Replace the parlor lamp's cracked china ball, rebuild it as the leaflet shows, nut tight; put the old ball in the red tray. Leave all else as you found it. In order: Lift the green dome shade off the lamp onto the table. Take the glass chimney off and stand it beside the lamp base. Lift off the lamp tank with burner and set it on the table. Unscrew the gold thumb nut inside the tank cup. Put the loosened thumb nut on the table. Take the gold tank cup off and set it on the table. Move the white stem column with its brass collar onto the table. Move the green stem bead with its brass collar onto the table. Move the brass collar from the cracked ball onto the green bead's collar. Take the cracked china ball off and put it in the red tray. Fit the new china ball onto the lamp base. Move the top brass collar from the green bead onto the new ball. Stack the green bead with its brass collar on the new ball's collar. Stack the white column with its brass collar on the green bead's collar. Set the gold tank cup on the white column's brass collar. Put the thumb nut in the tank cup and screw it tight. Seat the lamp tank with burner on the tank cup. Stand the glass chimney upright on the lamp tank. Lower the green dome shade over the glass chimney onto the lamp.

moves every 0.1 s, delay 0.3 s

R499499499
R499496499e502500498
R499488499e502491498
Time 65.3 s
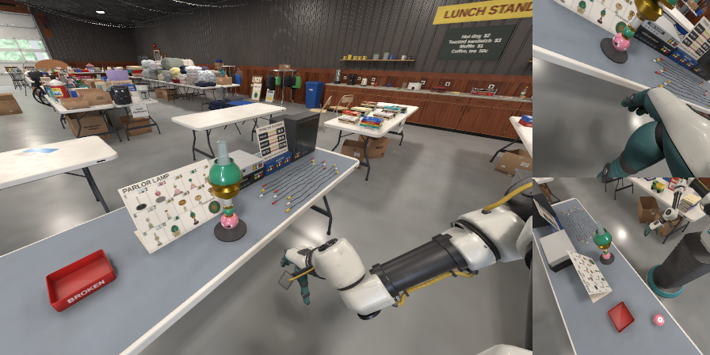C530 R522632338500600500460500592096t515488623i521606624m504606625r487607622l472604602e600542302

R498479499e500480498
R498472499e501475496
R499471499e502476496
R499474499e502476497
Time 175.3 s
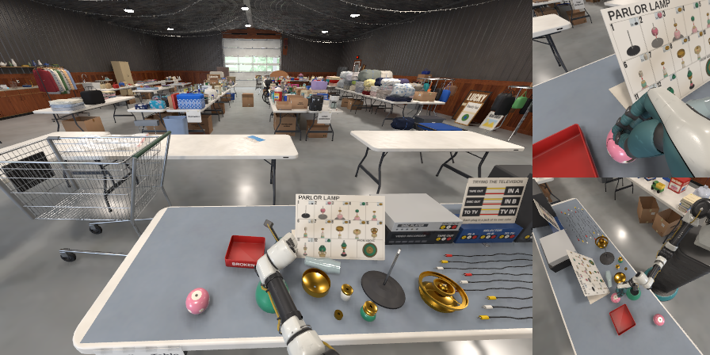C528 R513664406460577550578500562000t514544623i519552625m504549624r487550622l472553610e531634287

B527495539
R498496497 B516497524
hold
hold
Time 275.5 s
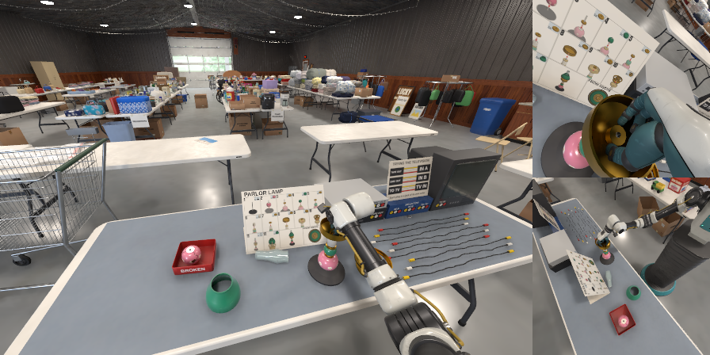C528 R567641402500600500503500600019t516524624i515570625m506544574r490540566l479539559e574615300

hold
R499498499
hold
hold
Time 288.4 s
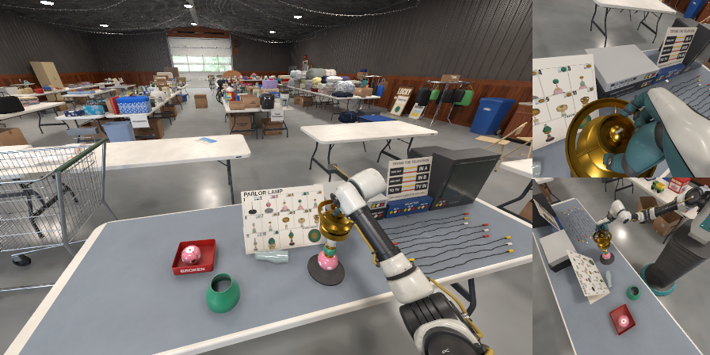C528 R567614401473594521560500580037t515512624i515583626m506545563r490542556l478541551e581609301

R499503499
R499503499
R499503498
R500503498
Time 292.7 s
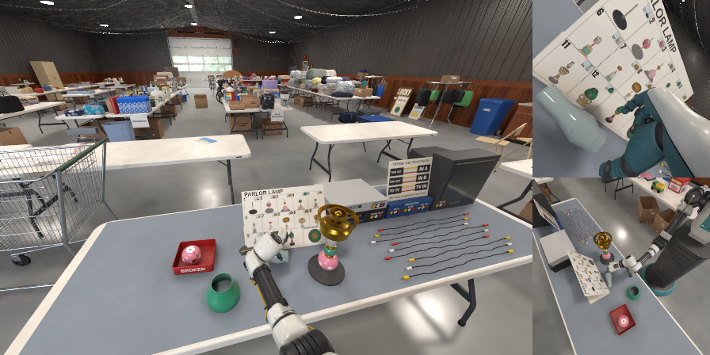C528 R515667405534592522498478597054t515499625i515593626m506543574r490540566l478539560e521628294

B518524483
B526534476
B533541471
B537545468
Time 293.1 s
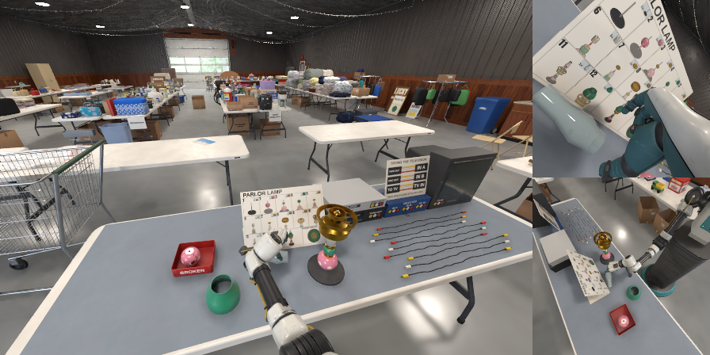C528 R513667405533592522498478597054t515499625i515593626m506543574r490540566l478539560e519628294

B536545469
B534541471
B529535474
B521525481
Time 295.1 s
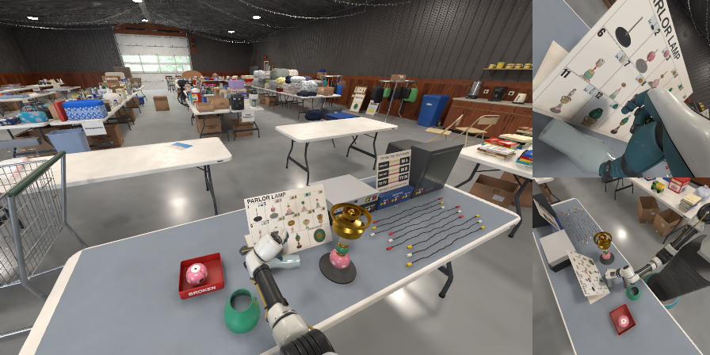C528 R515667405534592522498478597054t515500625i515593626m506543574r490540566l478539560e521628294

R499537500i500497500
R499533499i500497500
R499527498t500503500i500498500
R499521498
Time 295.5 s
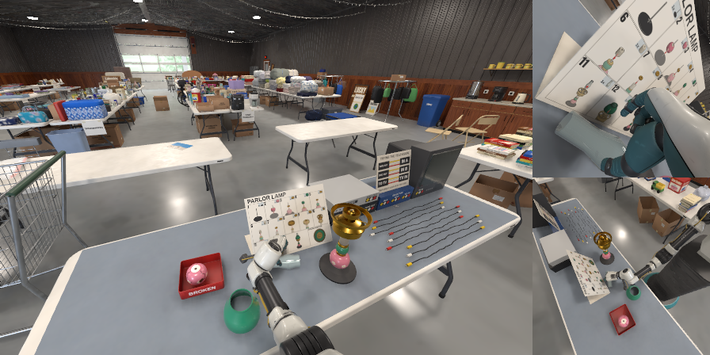C528 R514678405534592521498478598046t515505625i515588626m506543574r490540566l478539560e521628295

R499511499t500502500
Rt500506500i500493500m500500499r500500499l501500499
Rt500501500i500499500m500501500r500500501l501500500
Rt500507499i500493499m500500499r500500499l500500499
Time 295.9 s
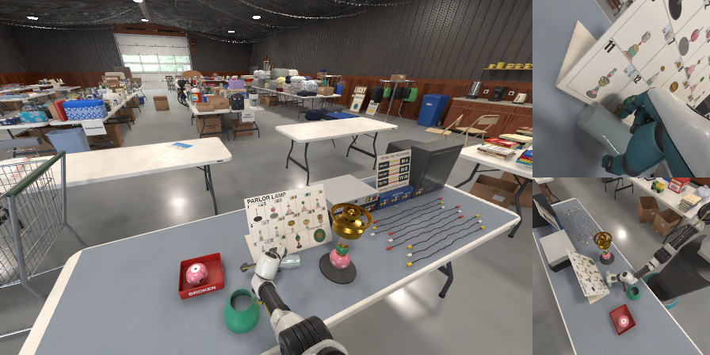C528 R514691405534592521498478598040t515509625i515584626m506543574r490540566l478539560e521625299

Rt500498500i500503500m500500501r500500501l500500501
Rt500509500i500489500
Rt500511500i500494500
Rt500503499i500497499l500500499
Rt500505499i500494499m500500498r500500498l500500498
Rt500510498i501487498m500500497r500500497l500500497
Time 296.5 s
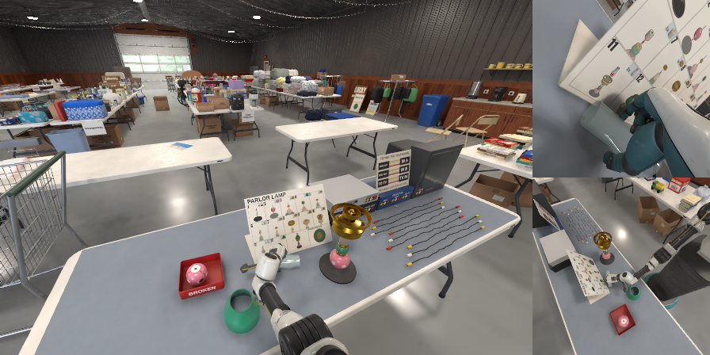C528 R514691405534592522498478597032t515514625i515578626m506543574r490540566l479539560e521624299

Rt501514497i502485497m500500497l501500497
Rt501517497i502484497m500500497r500500497
Rm500500497r500500497l501501498
Rm500500497r500500497l500500498
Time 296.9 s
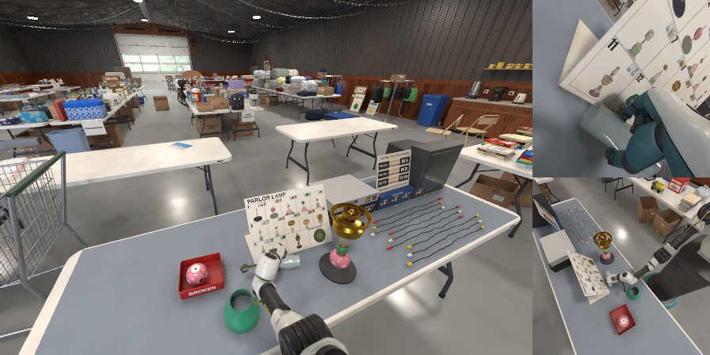C528 R514691405534592522498478597024t515519624i515573625m506543573r490540565l479539558e521624299

Ri501484496m500500497r500500497l500500498
hold
R500496499m500500497r500501497l500501498
R500489498
R500479496m500500497l500501498
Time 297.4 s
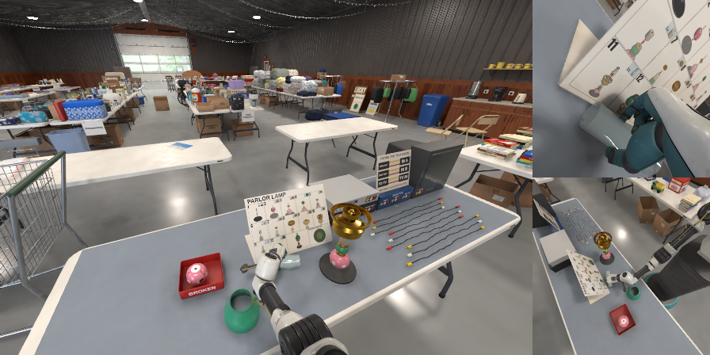C528 R514691405534592522498478597022t515521624i516572626m506544568r490540561l479540555e521624299

R499467493m500501498r499501498
R499460491
R499463492
R500472494m500501499r500502499l500501499
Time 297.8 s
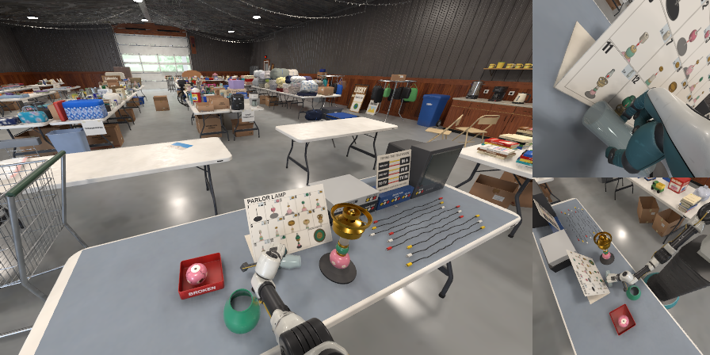C528 R514688405534592522498478597023t515520624i515572625m506544565r491541558l479541552e521626297

R500484497
hold
R499497499
hold
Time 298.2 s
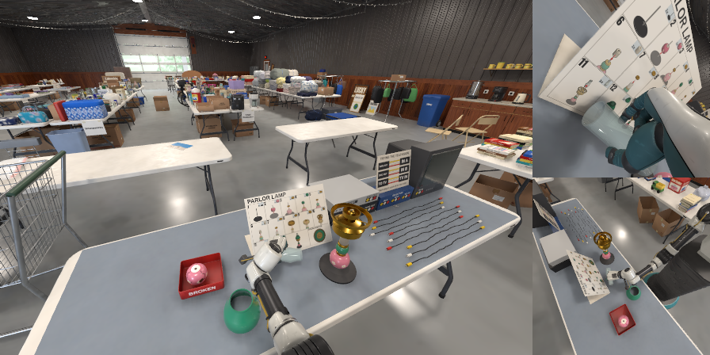C528 R514676402533592522498478597023t515520624i515572625m506545563r490542556l478541552e521630292

hold
R502490498502502502500
R505480498504504504500
R509468498507506508500
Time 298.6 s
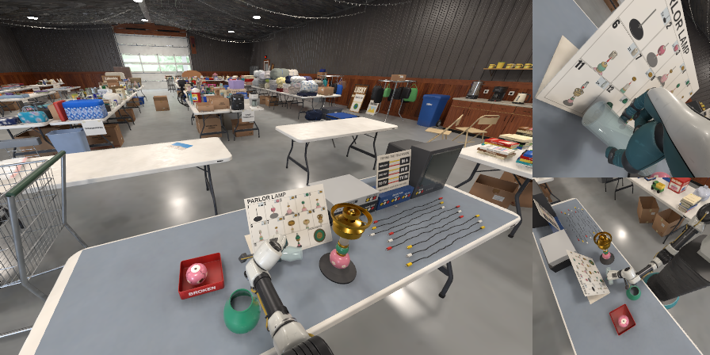C528 R514674402534592522498478598023t515520624i515572625m506545563r490543556l478542551e521630291

R511460498509508511500
R513455498510510512500
R514453498510510513500
R513453498510510513500
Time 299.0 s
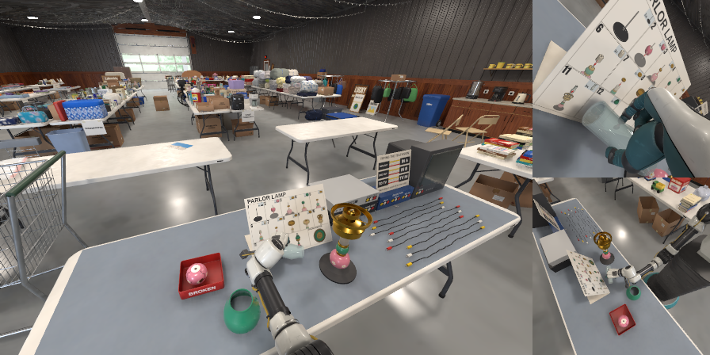C528 R516667402530592525503473596023t515520624i515572625m506545563r490543556l478542551e523631290

R513453498511510513500
R513452498511510513500
R513453498510510512500
R514452497510511513500
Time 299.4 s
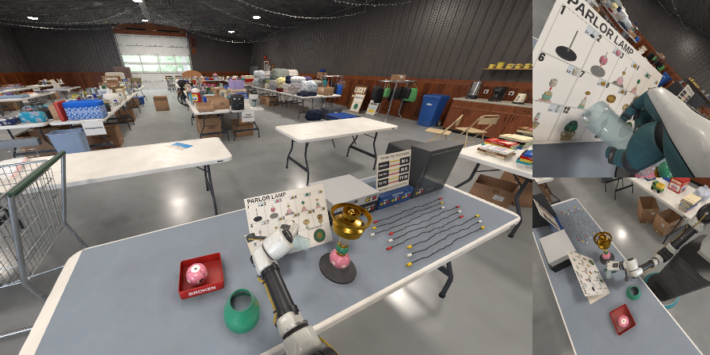C528 R521650402517592534522463590023t515520624i515572625m506545563r490543556l478542551e527633288

R513452497511511513500
R513453497511510513500
R513453498511510512500
R513453498510510513500
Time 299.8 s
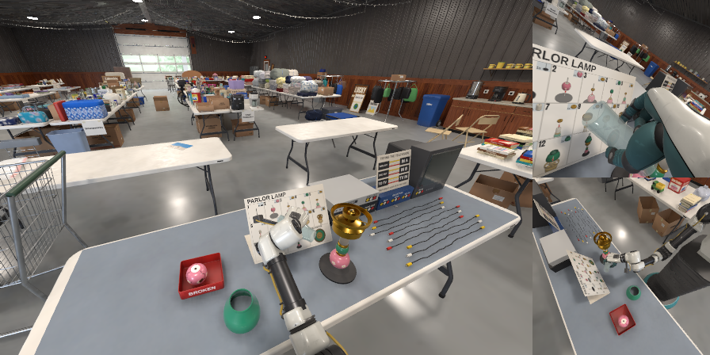C528 R525635402507589544538457581023t515520624i515572625m506545563r490543556l478542551e531633289

R513453497510510513500
R513453497510510513500
R512454497510510513500
R512454498511510513500
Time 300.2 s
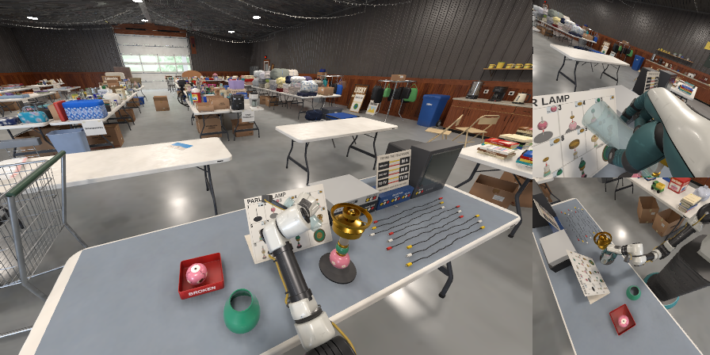C528 R530617402499582557557454568023t515520624i515572625m506545563r490543556l478542551e533631293

R513456498511510513500
R517460497511511513500
R521466497510511513500
R526474497510510513500
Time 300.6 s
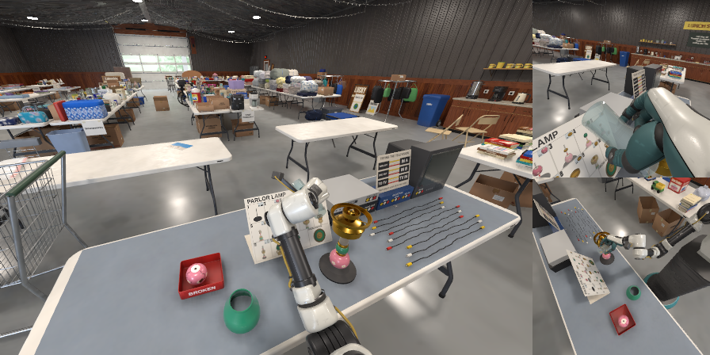C528 R535599402493573568574458553023t515520624i515572625m506545563r490543556l478542551e535627299

R530480498511510513500
R535489498511510513500
R539496498511510513500
R542501498510510512500
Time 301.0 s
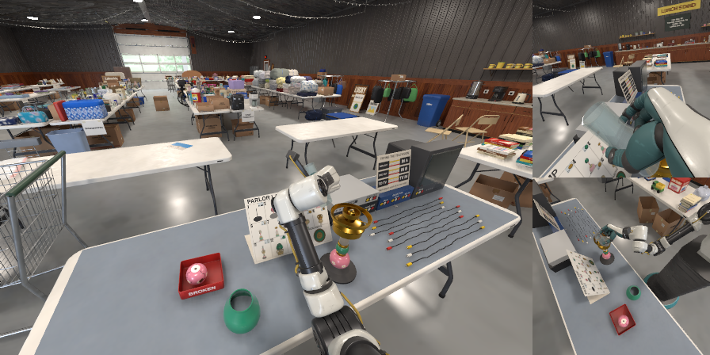C528 R544583402491559580588467534023t515520624i515572625m506545563r490543556l478542551e539623304

R544503498510510512500
R545504498510511513500
R543506499510510513500
R536511499509508511500
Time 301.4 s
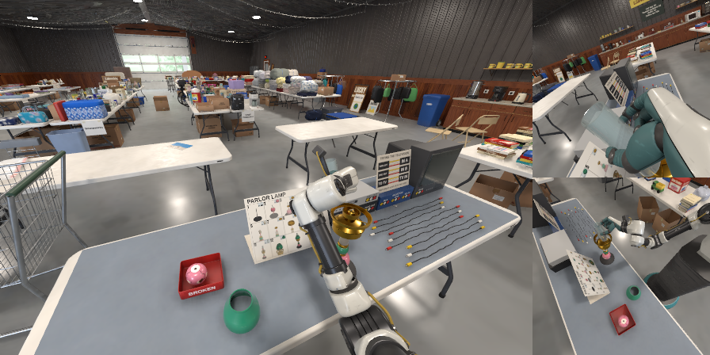C528 R559581402493546589596480518023t515520624i515572625m506545563r490543556l478542551e555622302

R527517499507506508500
R515521498504504504500
R505520498501502502500
R500513499
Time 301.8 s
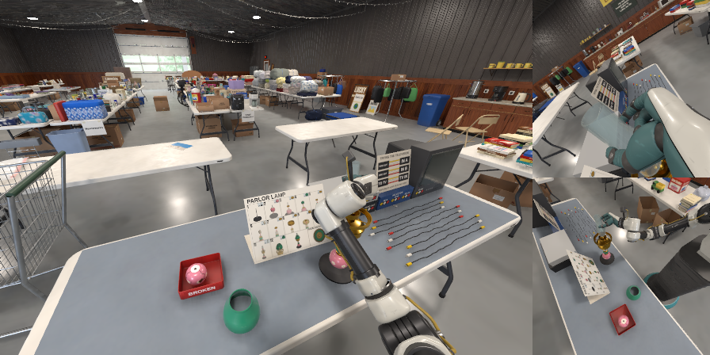C528 R574583403498534594600494504023t515520624i515572625m506545563r490543556l478542551e573619297

hold
R499499499
hold
hold
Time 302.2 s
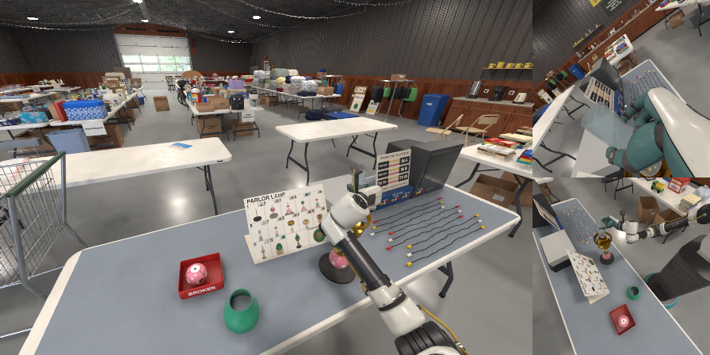C528 R580592403501530595600500500023t515520624i515572625m506545563r490543556l478542551e577620293

R499499498501500500500
R499501498502500501500
R500503498502500502500
R500504498
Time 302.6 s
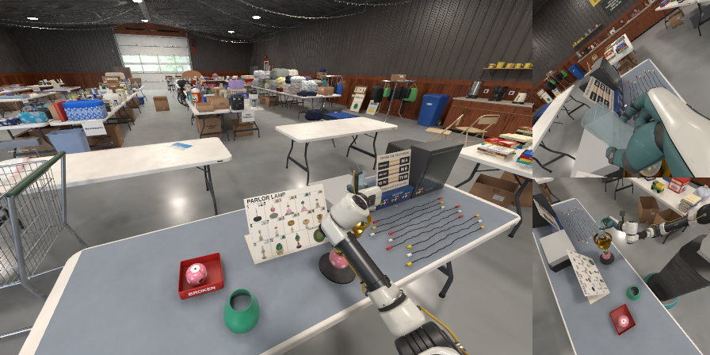C528 R580592403501530595600500500023t515520624i515572625m506545563r490543556l478542551e577620293

R500505498501500501500
R499505498
R499505499
R499504499
